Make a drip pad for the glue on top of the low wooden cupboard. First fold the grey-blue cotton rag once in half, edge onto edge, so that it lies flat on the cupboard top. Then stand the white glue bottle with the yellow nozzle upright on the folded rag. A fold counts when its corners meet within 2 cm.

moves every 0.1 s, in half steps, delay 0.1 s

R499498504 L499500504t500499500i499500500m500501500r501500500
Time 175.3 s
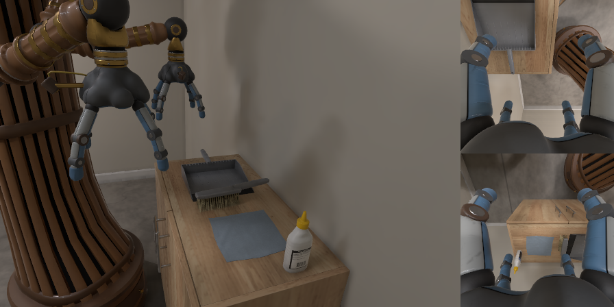C523 R446560388500600500542500591196t500390679i609500679m500609679r391500679e354523422 L455567513500600500458500409195t500610679i610500679m500390679r390500679e353510497

R507496505501500498500t500506500i494500500m500494500r506500500 Lt500494500i494500500m500506500r506500500
R521492506502498494500t500512500i489500500m500489500r511500500 Lt500488500i488500500m500512500r512500500
R536490507503496493500t500511500i489500500m500489500r511500500 Lt500489500i488500500m500512500r512500500
R546488509504496489500t500509500i489500500m500489500r511500500 Lt500491500i489500500m500511500r511500500
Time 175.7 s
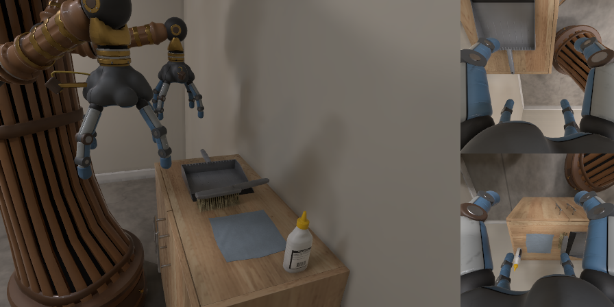C523 R450559389502600501541498591183t500399679i601500679m500601679r399500679e355523421 L455567513500600500458500409182t500601679i601500679m500399679r399500679e353510497

R551486511505496487500t500506500i489500500m500489500r511500500 Lt500494500i489500500m500511500r511500500
R551486511505496487500t500505500i489500500m500489500r511500500 L499498502t500495500i489500500m500511500r511500500
R551486511505496487500t500505500i489500500m500489500r511500500 Lt500495500i489500500m500511500r511500500
R550486508505496487500t500507500i489500500m500489500r511500500 Lt500493500i489500500m500511500r511500500
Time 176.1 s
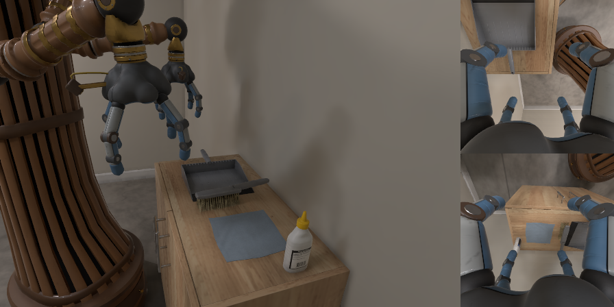C523 R462556390511599505538491592161t500407679i588500679m500588679r412500679e360520418 L455567513500600500458500409160t500592679i588500679m500412679r412500679e353510497

R550486510507496488500t500508500i489500500m500489500r511500500 Lt500492500i489500500m500511500r511500500
R551486511506496485500t500508500i489500500m500489500r511500500 Lt500491500i488500500m500512500r512500500
R552486509506496485500t500508500i489500500m500489500r511500500 Lt500491500i488500500m500512500r512500500
R551486511505496487500t500509500i489500500m500489500r511500500 Lt500491500i488500500m500512500r512500500
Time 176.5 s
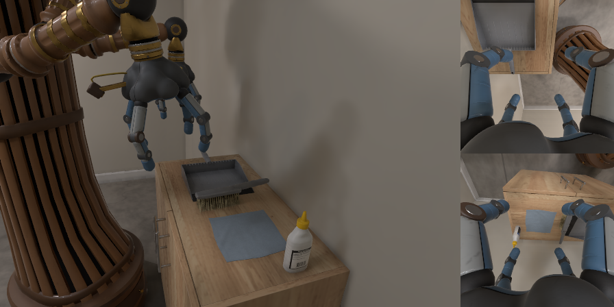C523 R474554392520597511534483593139t500417679i575500679m500575679r425500679e365517416 L455567513500600500458500409137t500583679i574500679m500426679r426500679e353510497

R551486511505496487500t500509500i488500500m500488500r512500500 Lt500491500i488500500m500512500r512500500
R551486511505496487500t500509500i488500500m500488500r512500500 Lt500491500i488500500m500512500r512500500
R551486511506496485500t500509500i488500500m500488500r512500500 Lt500491500i488500500m500512500r512500500
R550486508506496485500t500511500i487500500m500487500r513500500 Lt500489500i488500500m500512500r512500500
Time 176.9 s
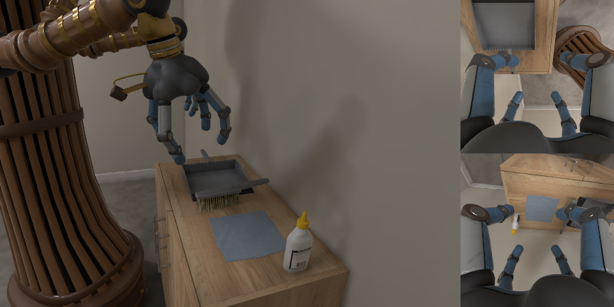C523 R487551394528595515529476593115t500428679i562500679m500562679r438500679e370514413 L455567513500600500458500409112t500571679i560500679m500440679r440500679e352510497

R550486508505496487500t500512500i487500500m500487500r513500500 Lt500488500i488500500m500512500r513500500
R550486510505496487500t500512500i487500500m500487500r513500500 Lt500488500i487500500m500513500r513500500
R551486511505496487500t500513500i487500500m500487500r513500500 Lt500487500i487500500m500513500r513500500
R551488511505496487500t500513500i487500500m500487500r513500500 Lt500487500i487500500m500513500r513500500
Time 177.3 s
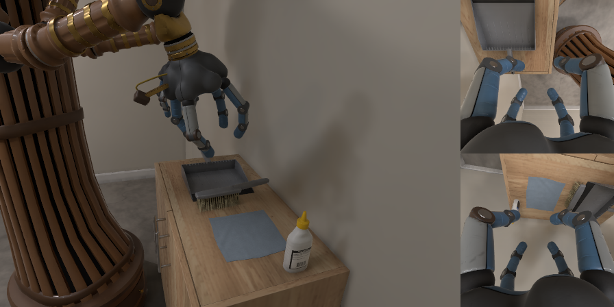C523 R499548396536591521523470593085t500442679i547500679m500547679r453500679e376510412 L455567513500600500458500409083t500557679i546500679m500454679r454500679e352510497

R546488509505496487500t500513499i494500499m500494499r506500499 Lt500487500i494500500m500506500r506500500
R536490507504498489500t500513499i494500499m500494499r506500499 Lt500487500i494500500m500506500r506500500
R522490504i498500499m500498499r502500499 Li498500499m500502499r502500499
R507494505500500496500t500502499i492500498m500492498r508500498 Lt500497498i491500497m500509497r509500497
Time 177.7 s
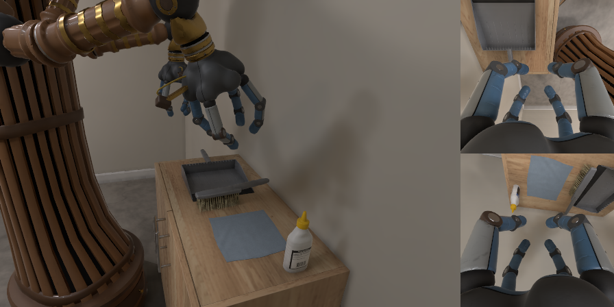C523 R509546397542587525518465592059t500458679i537500679m500537679r463500679e381507410 L455567513500600500458500409057t500541679i537500679m500463679r464500679e352510497

R499498504t500501500i499500500m500499500r501500500 Lt500497500i499500500m500501500r501500500
Rt500504501 Lt500497499i497500499m500503499r503500499
Rt500503501i502500501m500502501r498500501 Lt500491498i492500497m500508497r508500497
Rt500504501 Lt500498501i502500501m500498501r498500501
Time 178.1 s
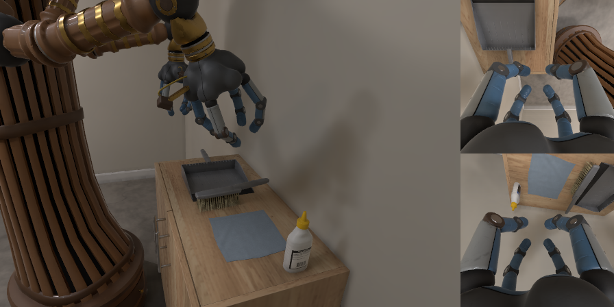C523 R509546397544586525518465592053t500462679i535500678m500535678r465500678e381507410 L455566513500600500458500409049t500536678i532500678m500468678r468500678e352510497

R499498504t500504498i493500498m500493498r507500498 L499500504t500499500i498500500m500502500r501500500
R498496506t500501499i500500501m500500501r500500501 L498500506t500502501i506500502m500494502r494500502
Ri501500501m500501501r499500501
Rt500499501
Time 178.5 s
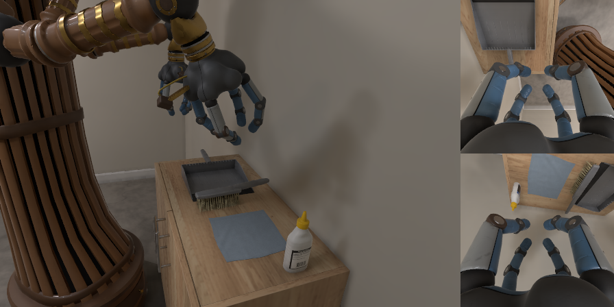C523 R509546398544586525518465592048t500465678i532500678m500532678r468500678e380507411 L455567513500600500458500409046t500534678i532500678m500468678r468500678e352510497

Ri502500500m500502500r498500500
hold
R499498504
hold
L499500504500502500500
L500504506501504498500
L500506506503506499500
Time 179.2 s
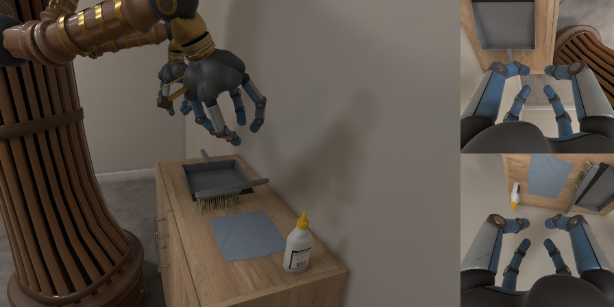C523 R509546398544586525518465592051t500465679i535500679m500535679r465500679e380507411 L455567513500600500457500410049t500534678i534500679m500466679r466500679e352510497

L499506508503506499500
L499508508503508499500
L501510509503510497500e500516523
L502512511505512498500e498518529
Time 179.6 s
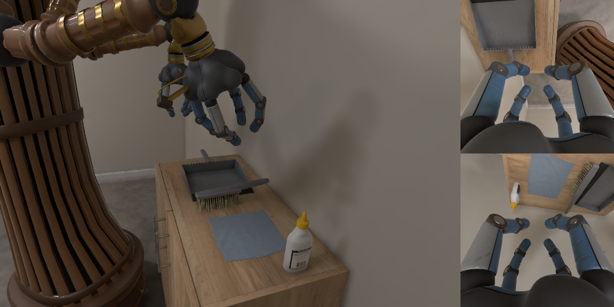C523 R509546398544586525518465592051t500465679i535500679m500535679r465500679e380507411 L455568514501600502452503412049t500534678i534500679m500466679r466500679e351511500

L504512512505514498500e499518530
L506514513506516496500e499518530
L508514514506518496500e500520534
L508514514506518496500e501520537
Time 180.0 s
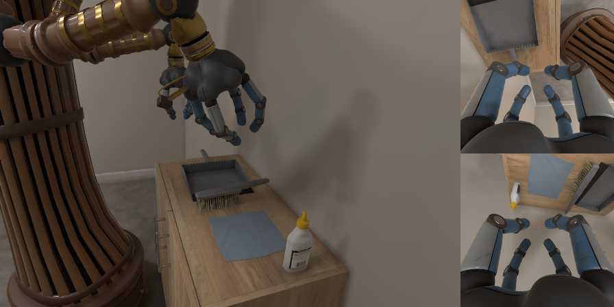C523 R509546398544586525518465592051t500465679i535500679m500535679r465500679e380507411 L456571517504600507443508418049t500534678i534500679m500466679r466500679e350515506

L511514515506520496500e502520539
L513514516508522495500e505520543
L517514517508522495500e506522545
L520514514508524495500e510522547
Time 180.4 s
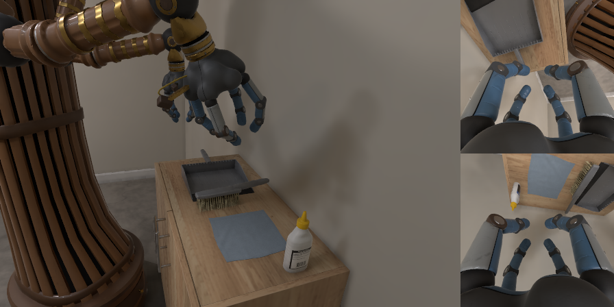C523 R509546398544586525518465592051t500465679i535500679m500535679r465500679e380507411 L459575519509599512431514429049t500534678i534500679m500466679r466500679e349519515

L525512514509526493500e513522550
L527510513509526493500e517522551
L532508512509526493500e521522553
L535504509509528493500e525522552
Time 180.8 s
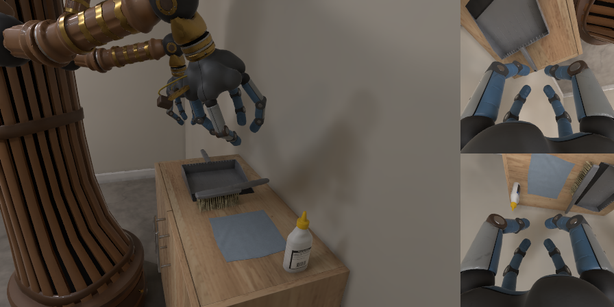C523 R509546398544586525518465592051t500465679i535500679m500535679r465500679e380507411 L465578522516597516420523445049t500534678i534500679m500466679r466500679e351524526

L540502507510530491500e529520554
L544500502510530491500e533518553
L544498497509530493500e540516552
L543496495509528493500e545516549
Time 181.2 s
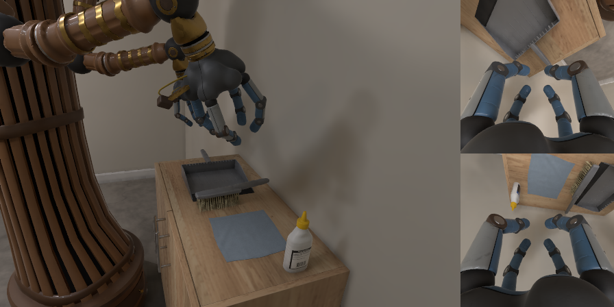C523 R509546398544586525518465592051t500465679i535500679m500535679r465500679e380507411 L475579523526594520411532466049t500534678i534500679m500466679r466500679e357528537

L538498489508526497500e550514549
L530500488507524503500e559510546
L521502484507520509500e565508542
L515502484507516511500e571506538
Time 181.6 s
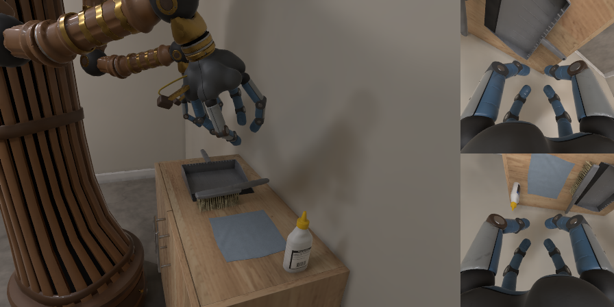C523 R509546398544586525518465592051t500465679i535500679m500535679r465500679e380507411 L484578521532593520407535488049t500534678i534500679m500466679r466500679e367531548

L511500483508514514500
L512494479508514512500
L519492479507512509500
L522492476507512505500e569494511
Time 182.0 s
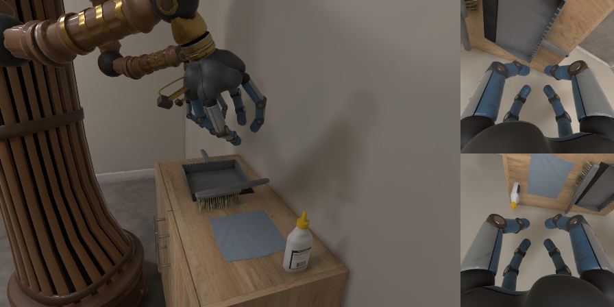C523 R509546398544587525518465592051t500465679i535500679m500535679r465500679e380507411 L487578516526594524404527501049t500534678i534500679m500466679r466500679e381531554

L525490473508512501500e559492501
L526488465507510498500e557490496
L529488464506508496500e556488493
L528486461506510496500e552488488
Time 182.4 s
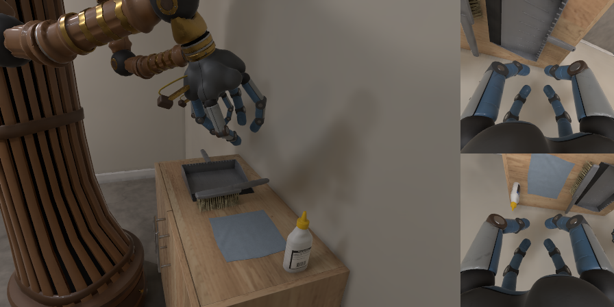C523 R509546398544587525518465592051t500465679i535500679m500535679r465500679e380507411 L493577510527592527404525511049t500534678i534500679m500466679r466500679e393530555

L527482457504510495500e549488482
L525480452504510495500e548488480
L522480448503510497500e546486475
L521478446501508496500e543484471
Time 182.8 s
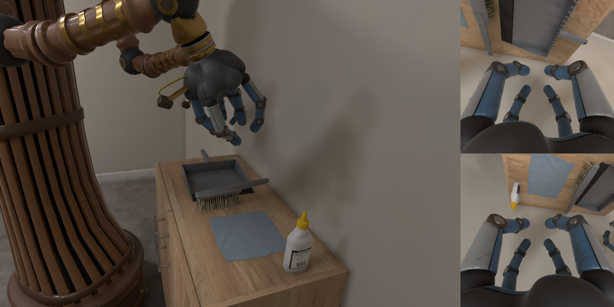C523 R509546398544587525518465592051t500465679i535500679m500535679r465500679e380507411 L500573500532590530406527519049t500534678i534500679m500466679r466500679e404527551

L517476444501508496500e541482471
L514474441501508496500e538482467
L512474440500508496500e535482464
L508474439500508496500e531482463
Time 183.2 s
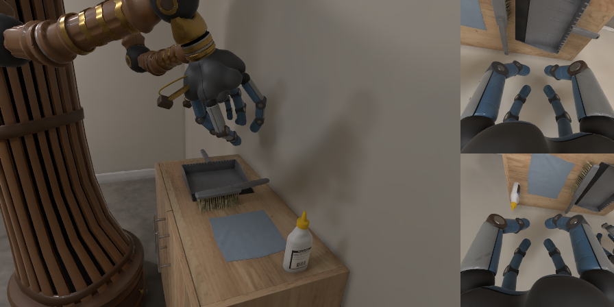C523 R509546398544587525518465592051t500465679i535500679m500535679r465500679e380507411 L504568487536589529408529525049t500534678i534500679m500466679r466500679e412524545

L505472438500508496500e528480459
L503472437500508496500e526480459
L500474438499508497500e524480460
L497472439499508497500e520480458
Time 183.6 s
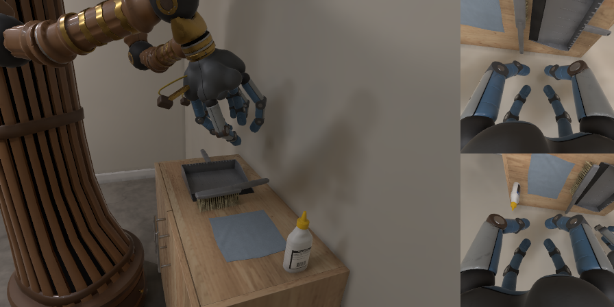C523 R509546398544587525518465592051t500465679i535500679m500535679r465500679e380507411 L506563472540587528410531531049t500534678i534500679m500466679r466500679e417520536

L493474440499508497500e518480460
L492474443499506497500e515482461
L489474444499506497500e512482462
L488476448498506499500e510480463
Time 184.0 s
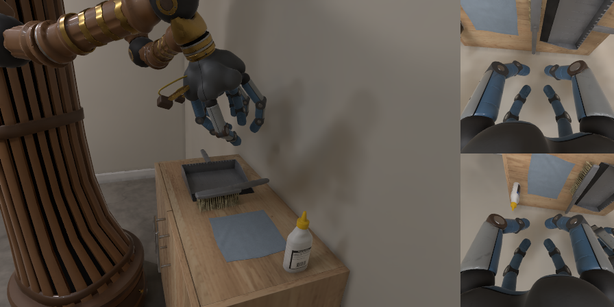C523 R509546398544587525518465592051t500465679i535500679m500535679r465500679e380507411 L506557458543587526413533536049t500534678i534500679m500466679r466500679e421516528

L487478450498506499500e509480465
L485478454496506499500e506482466
L486478458496506499500e506484468
L486482463e505484470
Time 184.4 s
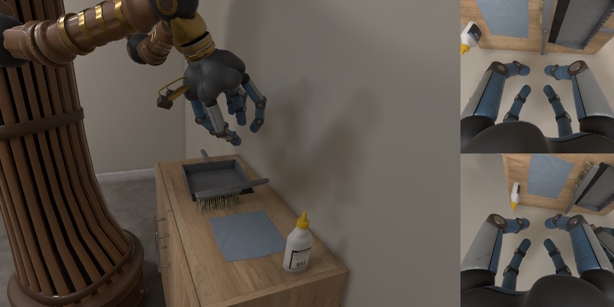C523 R509546398544586525518465592051t500465679i535500679m500535679r465500679e380507411 L503552446545586523414534539049t500534678i534500679m500466679r466500679e421513520

L486484465498504499500e504486472
L488484470498504499500e504486474
L488486474
L489488479498502499500
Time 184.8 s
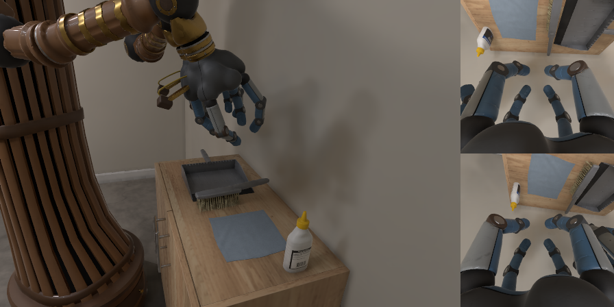C523 R509546398544586525518465592051t500465679i535500679m500535679r465500679e380507411 L500549437546587520416535541049t500534678i534500679m500466679r466500679e421510515

L489488483498504499500
L492490488
L495494492
L495496496
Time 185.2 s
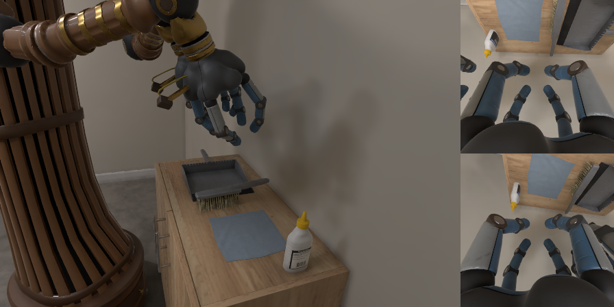C523 R509546398544586525518465592051t500465679i535500679m500535679r465500679e380507411 L498547433547586519417535543049t500534678i534500679m500466679r466500679e422509512

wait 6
L499498504
hold
hold
hold
R499504504e508498495 L499502504e500502494
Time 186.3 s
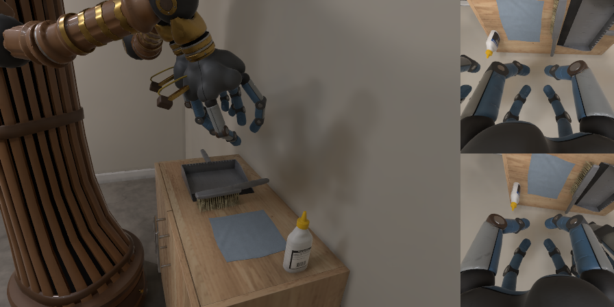C523 R509546398544586525518465592051t500465679i535500679m500535679r465500679e380507411 L498546432546587519417535543049t500534678i534500679m500466679r466500679e422508511

R499512504e508508495 L499512504e500512494
R497520501e508516497 L499520504e504520495
R497526501e508524497 L499528504e504526495
R499536504e508530497 L499536504e504532495
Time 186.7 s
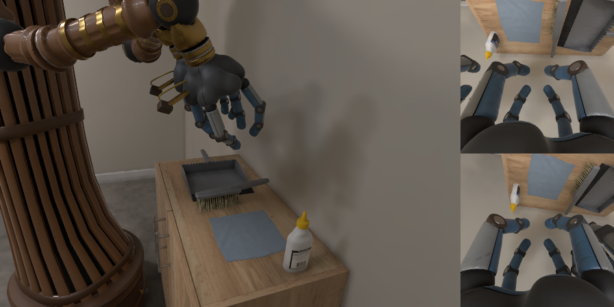C523 R509549398544586525518465592051t500465679i535500679m500535679r465500679e380510410 L498549432546587519417535543049t500534678i534500679m500466679r466500679e421512511

R499542504e507534498 L499542504e503536497
R499548504e506534500 L499548504e503536497
R499542504e507534498 L499544504e503534497
R499536504e508532497 L499536504e504534495
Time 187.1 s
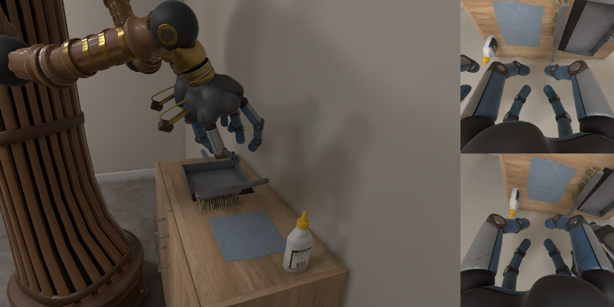C523 R509559398544586525518465592051t500465679i535500679m500535679r465500679e380519411 L498559432546587519417535543049t500534678i534500679m500466679r466500679e421520511

R497534503e508532497 L499532502e504534495
R497536503e508532497 L499536502e504534495
R499534502e510532497 L499536504e506534496
R499536502e510532497 L499536504e505536498
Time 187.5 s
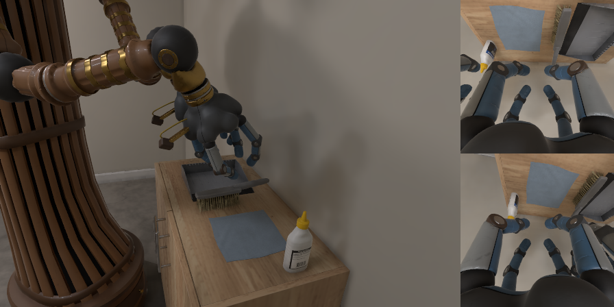C523 R509568398544587525518465592051t500465679i535500679m500535679r465500679e380527411 L498568432546587519417535543049t500534678i534500679m500466679r466500679e421529511

R499536504e508534497 L499536504e504536495
R499538504e507534498 L499538502e504536495
R499536504e508534497 L499538502e504534495
R499538504e508534497 L499538504e503536497
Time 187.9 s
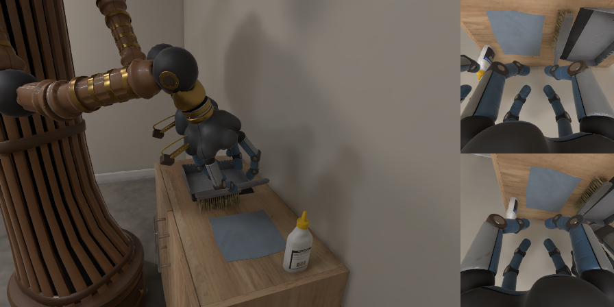C523 R509577398544586525518465592051t500465679i535500679m500535679r465500679e380536411 L498577432546587519417535543049t500534678i534500679m500466679r466500679e421538511

R499538502e508534497 L499538504e505536498
R499536502e507534498 L499536504e506536496
R499536504e507534498 L499538502e504536495
R497536503e507534498 L499536502e504536495
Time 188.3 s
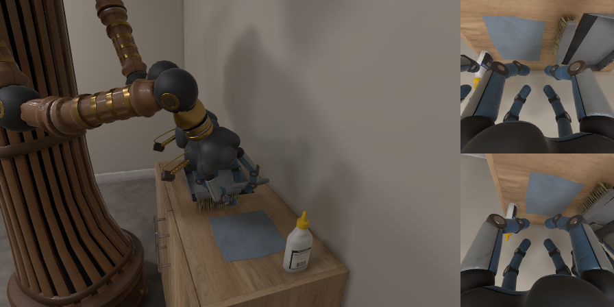C523 R509586398544586525518465592051t500465679i535500679m500535679r465500679e380545411 L498586432546587519417535543049t500534678i534500679m500466679r466500679e421547511

R497538503e507534498 L499538504e503536497
R499540504e508532497 L499538504e503536497
R499536504e508532497 L499536504e503536497
R499534502e508532497 L499536502e504534495
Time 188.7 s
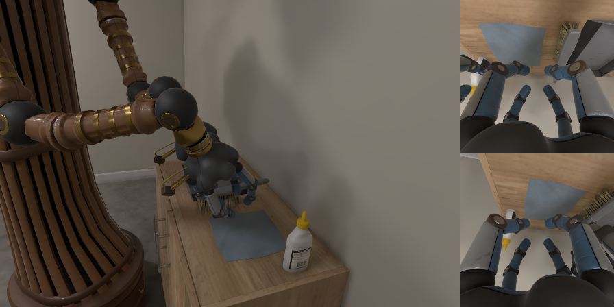C523 R509595398544587525518465592051t500465679i535500679m500535679r465500679e380554411 L498595432546587519417535543049t500534678i534500679m500466679r466500679e421556511

R499534502e507532498 L499536502e504534495
R499538502e507534498 L499538504e503536497
R499538504e507534498 L499538504e505536498
R499536504e507534498 L499536504e505536498
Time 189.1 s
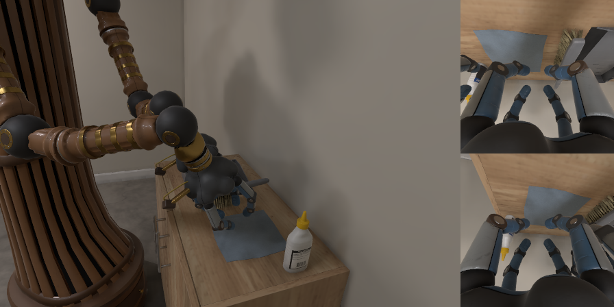C523 R509603398544586525518465592051t500465679i535500679m500535679r465500679e380563411 L498604432546587519417535543049t500534678i534500679m500466679r466500679e421564511

R499536502e507534498 L499536502e504536495
R497538501e508534497 L499538502e504536495
R497534503e506534496 L499534502e504536495
R499526504e508532497 L499526504e506534496
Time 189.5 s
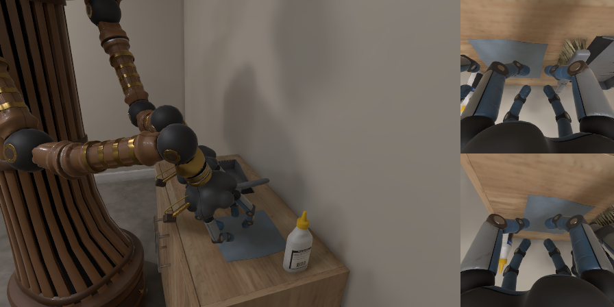C523 R509612398544586525518465592051t500465679i535500679m500535679r465500679e380572411 L498613432546587519417535543049t500534678i534500679m500466679r466500679e421573511

R499518504e510524497 L499518504e506526496
R499510502e508510497 L499510504e504512495
hold
hold
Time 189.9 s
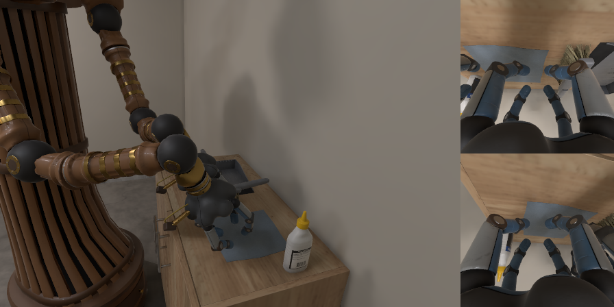C523 R509617398544586525518465592051t500465679i535500679m500535679r465500679e380578410 L498617432546587519417535543049t500534678i534500679m500466679r466500679e421579511

hold
hold
R502514505 L505514504
R508528507 L511530506
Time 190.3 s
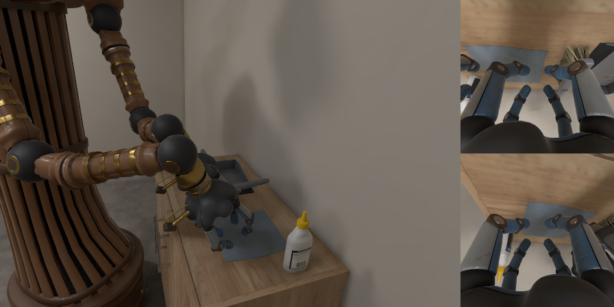C523 R509617398544586525518465592051t500465679i535500679m500535679r465500679e380578410 L498617432547587519417536543049t500534678i534500679m500466679r466500679e421579511

R511540511499500502500 L514542508
R512544509 L514544508
R508538507 L509536505
R500524504 L503526503
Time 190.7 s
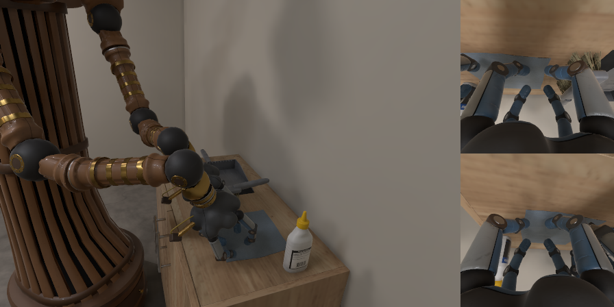C523 R512627399542587525518465592051t500465679i535500679m500535679r465500679e382577411 L501627433546587519417535542049t500534678i534500679m500466679r466500679e421580512

R497518503 L499518504
R497516501 L499516504
R499514504 L499514502499502502500t500502501
Rt500497501 Lt500504502
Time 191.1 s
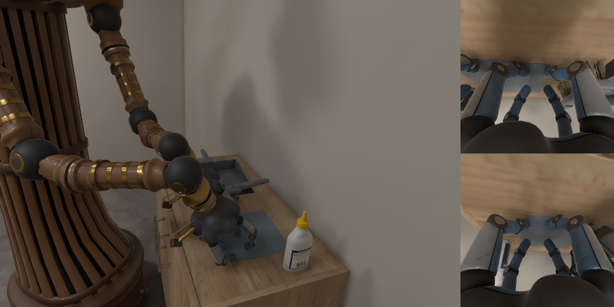C523 R512630399543587524518465592048t500467678i534501678m500535679r465500679e382577412 L501630433546587519417535543046t500531677i533498678m500466679r466500679e421580512

R500512504502500501500t500496502 Lt500505503i502503501
Rt500495502i502498501 Lt500506503i502503502
Rt500498502i500498501m500497500r503500500 Lt500503503i500503502m500502500r502500500
R498512506t500499500i498498499m500495498r505500498 L500512500t500502501i498502500m500504499r504500499
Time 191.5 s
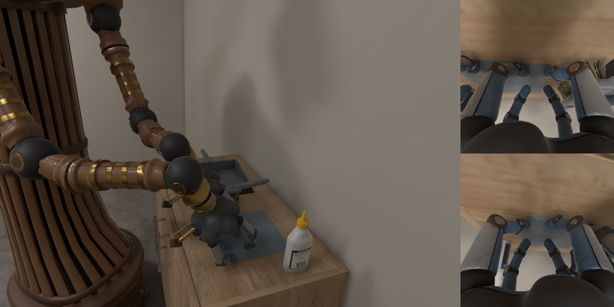C523 R512630399543587524518465592048t500468677i534502678m500535679r465500679e382577412 L501630433546587519417534543045t500531677i532498678m500466679r466500679e421580512

R495514507t500505498i490498496m500488495r512500495 L498516499t500496498i490502496m500512495r512500495
R495514507t500510496i483498492m500481491r519500491 L498518499t500491496i483502492m500519491r519500491
R495514507i484498493m500483492r517500492 L496516499t500492497i484502493m500518492r518500492
R493510506t500505499m500489495r511500495 L496512499499500497500i490501495m500511495r511500495
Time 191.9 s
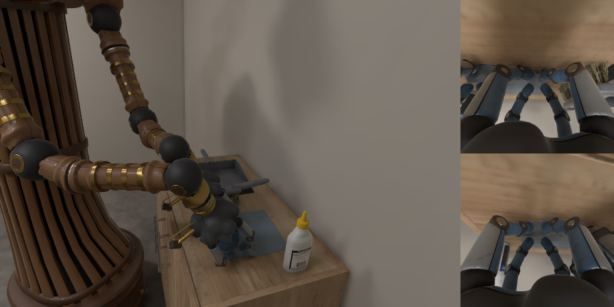C523 R512632399543587525518465592024t500478673i522500673m500521673r479500673e381578412 L501632432545587519417534543021t500521672i520500673m500480673r480500673e421580511

R493506506t500501501i494500499m500495499r505500499 L496508499t500499501i495500498m500505498r505500498
R493504506t500500501m500497500r503500500 L496506499m500503500r503500500
R494504504t500498503i500500502m500501502r499500502 L497504497t500502503i498500500
R494506504t500500501i497500499m500497499r503500499 L497504497t500502503i497500500m500503500
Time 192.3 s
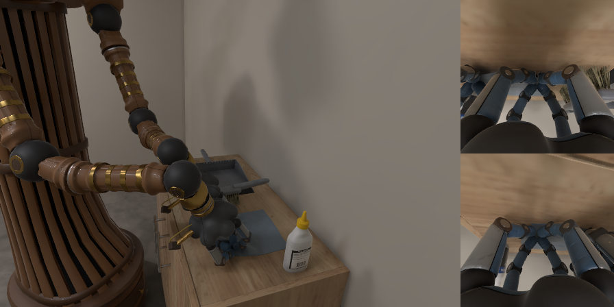C523 R511633400543587525518465592010t500483671i514500671m500513670r487500670e380579413 L500633431546587519417535543008t500514670i513500670m500487670r487500670e420580511

R494506504t500498503i499500501m500499501r501500501 L497506497t500501502m500503499r503500499
R493506506t500500501i495500498m500495498r505500498 L496508499t500501502i496501499m500504499r504500499
R493506506t500500502m500496499r504500499 L496508499t500501502
R494508504t500500501i495500498m500495498r505500498 L497508497i496501498m500505498
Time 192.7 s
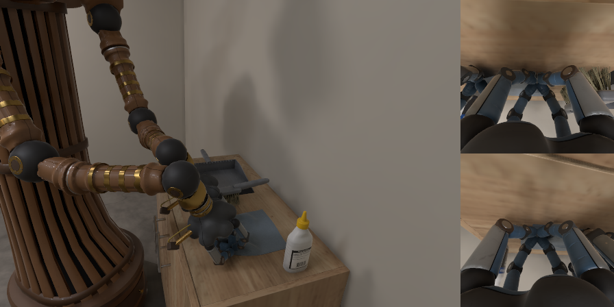C523 R510633400543587525518465592006t500486671i512500671m500512671r488500671e380579413 L500633430546587518417535543005t500513670i513499671m500488671r489500671e420580510

R494506504 L497510497t500501502i495501498r504500498
Rt500499502m500495498r505500498 L496510499r505500498
Ri495500498 Lt500501502
Rt500500502 Lt500501502i494502498m500506498
Rt500500501m500494497r506500497 Lm500506497
